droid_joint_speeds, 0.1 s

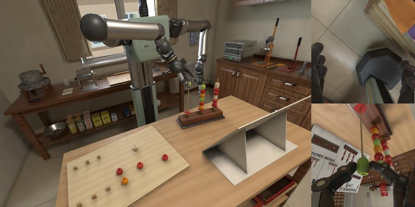R joints 102 34 -101 130 -61 -22 51, 480 -13 1117, 41 36 -84, -66 75 0, 19, tips 0 -19 145, 23 93 137, 0 18 146, -23 87 140. L joints 58 93 -129 122 -12 -30 -146, 207 441 810, 17 2 -99, 49 -87 7, 126, tips 0 76 145, 23 -74 147, 0 -74 147, -23 -74 147. Torso joints 857. Base. Camera 1011 -546 1431, -75 44 -50, 55 83 -9

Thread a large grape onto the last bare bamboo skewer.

[-0.43, -0.03, -0.37, -0.16, 0.45, -0.52, -0.43, 0.97, 0.000, 0.000, 0.000, 0.000, 0.000, 0.000, 0.000, 0.000, 0.000, 0.000, 0.000, 0.000, -0.02, -0.06, -0.03, -0.05, 0.05, 0.00, 0.01, 0.00, 0.000, 0.000, 0.000, 0.000, 0.000, 0.000, 0.000, 0.000, 0.000, 0.000, 0.000, 0.000, 0.016, 0.000, 0.000, 0.00]
